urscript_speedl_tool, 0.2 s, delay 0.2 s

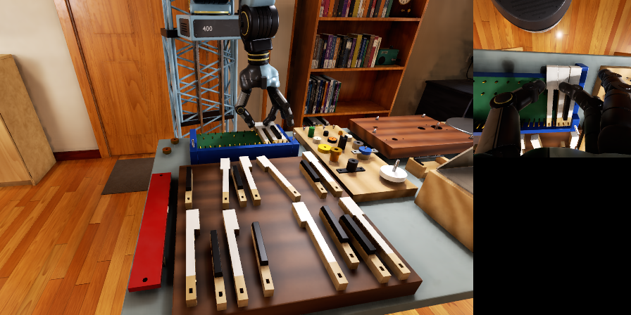R 74 302 747, 7 100 4, 98 -7 17, 25, tips 0 -25 175, 30 95 177, 0 23 177, -30 94 176. Camera 337, 1 51 86, 100 -1 0

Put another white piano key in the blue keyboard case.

speedl(in_tool([-0.005, 0.002, -0.062, 0.00, 0.00, 0.00]), a=5)
rq_move(209)
set_thumb([0.000, 0.000, 0.000])
set_index([0.000, 0.030, -0.018])
set_middle([0.000, -0.006, 0.005])
set_ring([0.000, 0.033, -0.017])
